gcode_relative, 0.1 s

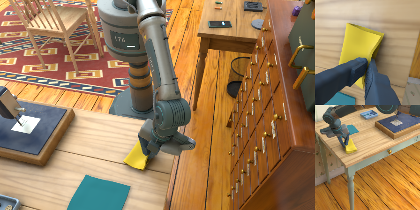R 698 268 787, 0 -28 -96, 23 93 -27, 2. Camera 1057 396 1476, -63 -17 -76, -23 97 -2

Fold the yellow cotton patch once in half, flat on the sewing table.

G91 G1 X0.6 Y1.2 Z0.1 A0.0 B0.0 C0.0 S17.6
